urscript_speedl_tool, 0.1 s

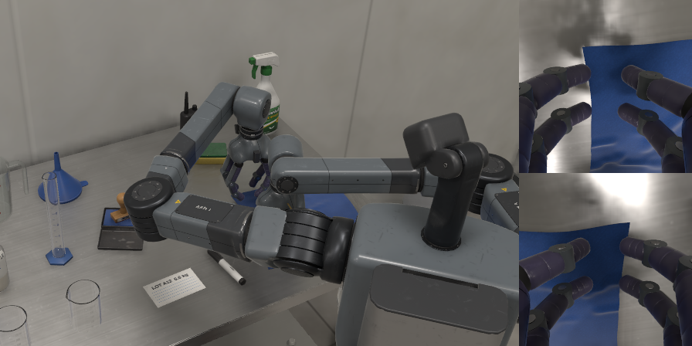R 130 1282 1390, 0 100 1, -94 0 -35, 29, tips 22 -24 176, 22 24 176, -22 24 176, -22 -24 176. L 56 1281 1594, 0 100 0, 94 0 35, 29, tips 22 24 176, 22 -24 176, -22 -24 176, -22 24 176. Camera 1332, 4 61 79, 100 -7 0

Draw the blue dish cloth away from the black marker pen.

speedl(in_tool([-0.003, -0.004, 0.042, 0.00, 0.00, 0.00]), a=5) # right
rq_move(205) # right
set_thumb([0.000, 0.000, 0.000]) # right
set_index([0.000, 0.000, 0.000]) # right
set_middle([0.000, 0.000, 0.000]) # right
set_ring([0.000, 0.000, 0.000]) # right
speedl(in_tool([0.003, 0.004, 0.042, 0.00, 0.00, 0.00]), a=5) # left
rq_move(206) # left
set_thumb([0.000, 0.000, 0.000]) # left
set_index([0.000, 0.000, 0.000]) # left
set_middle([0.000, 0.000, 0.000]) # left
set_ring([0.000, 0.000, 0.000]) # left
